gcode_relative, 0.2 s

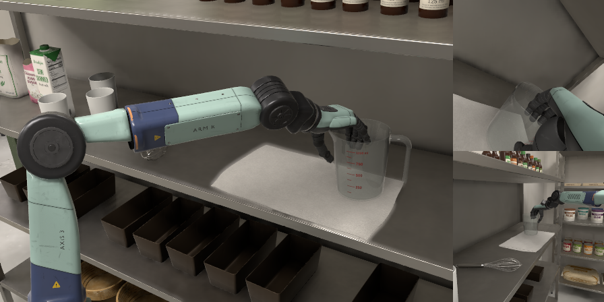R 608 264 120, 32 12 -94, 88 34 34, 43, tips 15 16 124, 20 76 125, 5 71 125, -12 72 122, -28 85 110. Camera 245 -662 640, 12 88 -46, 98 -17 -8

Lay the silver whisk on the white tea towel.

G91 G1 X0.0 Y0.0 Z0.0 A0.0 B0.0 C0.0 S50.8
M100 (thumb) 0.5 2.8 1.4
M100 (index) 1.1 -2.8 0.8
M100 (middle) -1.0 4.0 0.0
M100 (ring) -0.1 3.8 0.4
M100 (little) -0.3 -3.3 -0.6
